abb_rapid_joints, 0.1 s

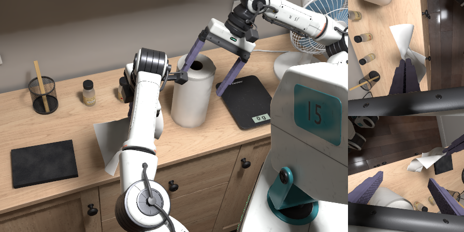R joints 16 106 14 110 -47 85 -85, 371 -324 1115, 26 44 -86, 87 28 41, 110. L joints 113 -12 -83 55 -81 90 -65, 494 -158 1081, 23 -18 -96, -67 68 -29, 2. Torso joints 306. Camera 176 516 1962, 19 -62 -76, -92 -39 9
T_ROB_R: MoveAbsJ [15.6,105.5,13.6,110.1,-46.9,85.2,-85.1], vmax, fine, tool0;
T_ROB_R: g_MoveTo 109.6;
T_ROB_L: MoveAbsJ [113.3,-12.2,-83.2,55.2,-80.8,89.6,-65.1], vmax, fine, tool0;
T_ROB_L: g_MoveTo 1.7;
Set_torso [305.7];

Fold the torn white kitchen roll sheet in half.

T_ROB_R: MoveAbsJ [15.5,105.6,13.7,110.1,-46.9,85.2,-85.1], vmax, fine, tool0;
T_ROB_L: MoveAbsJ [114.5,-12.7,-82.6,53.5,-78.4,94.3,-66.1], vmax, fine, tool0;
T_ROB_L: g_MoveTo 0.3;
